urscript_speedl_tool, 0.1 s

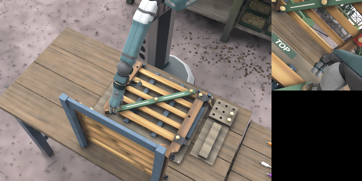R -98 1320 709, 1 100 0, -50 1 -86, 26, tips 15 27 124, 24 68 126, 7 68 125. Base. Camera 1397, 0 85 53, 100 0 0

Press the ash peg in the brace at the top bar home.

speedl(in_tool([0.208, -0.097, -0.028, 0.00, -0.01, -0.29]), a=5)
rq_move(187)
set_thumb([0.000, 0.000, 0.000])
set_index([0.000, 0.000, 0.000])
set_middle([0.000, 0.000, 0.000])
set_base([0.000, 0.000, 0.00])
